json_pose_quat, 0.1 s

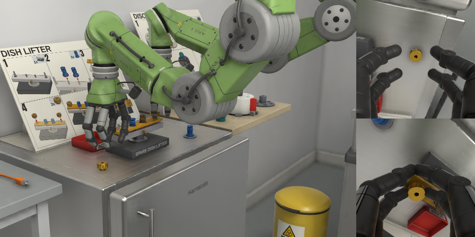R 493 -125 93, 0 0 -100, -53 85 0, 0, tips 18 -5 145, 18 5 145, -18 18 146, -18 -17 146. L 479 122 79, 0 0 -100, -7 100 0, 37, tips 18 26 146, 18 -26 146, -18 -27 146, -18 26 147. Base. Camera -213 927 422, 51 -82 -27, -85 -53 1
{"right": {"position": [0.493, -0.125, 0.093], "rotation": [0.002, 0.278, -0.961, -0.001], "gripper": 0.000, "thumb": [0.018, -0.005, 0.145], "index": [0.018, 0.005, 0.145], "middle": [-0.018, 0.018, 0.146], "ring": [-0.018, -0.017, 0.146]}, "left": {"position": [0.479, 0.122, 0.079], "rotation": [0.000, -0.037, 0.999, -0.001], "gripper": 0.037, "thumb": [0.018, 0.026, 0.146], "index": [0.018, -0.026, 0.146], "middle": [-0.018, -0.027, 0.146], "ring": [-0.018, 0.026, 0.147]}, "base": [0.000, 0.000, 0.000]}

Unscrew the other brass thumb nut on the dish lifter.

{"right": {"position": [0.497, -0.130, 0.095], "rotation": [-0.001, 0.462, -0.887, 0.000], "thumb": [0.018, 0.009, 0.137], "index": [0.018, -0.017, 0.132], "middle": [-0.018, -0.006, 0.135], "ring": [-0.018, 0.007, 0.135]}, "left": {"position": [0.479, 0.122, 0.080], "ring": [-0.018, 0.027, 0.147]}}
